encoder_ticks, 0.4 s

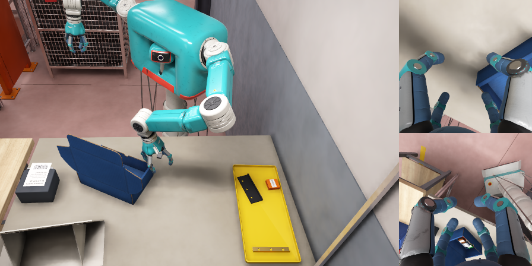R joints 53 103 -39 141 103 -83 -63, 296 -355 328, 13 0 -99, -49 87 -7, 39, tips 0 -26 123, 27 0 123, 0 26 123, -26 0 123. L joints 74 60 -93 114 -97 79 96, 360 286 127, -13 20 -97, 90 44 -3, 85, tips 0 49 123, 49 0 123, 0 -49 123, -49 0 123. Torso joints 597. Base. Camera 858 901 1061, -55 -46 -70, -69 72 7
2651,3216,1609,3657,3217,1106,1335,39,0,-26,123,27,0,123,0,26,123,-26,0,123,2890,2734,987,3351,939,2947,3144,85,0,49,123,49,0,123,0,-49,123,-49,0,123,597,0,0,2048

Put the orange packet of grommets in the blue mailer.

2651,3216,1609,3657,3217,1106,1336,39,0,-26,123,26,0,123,0,26,123,-26,0,123,2844,2891,955,3472,897,2900,2906,85,0,49,123,49,0,123,0,-49,123,-48,0,123,597,0,0,2048
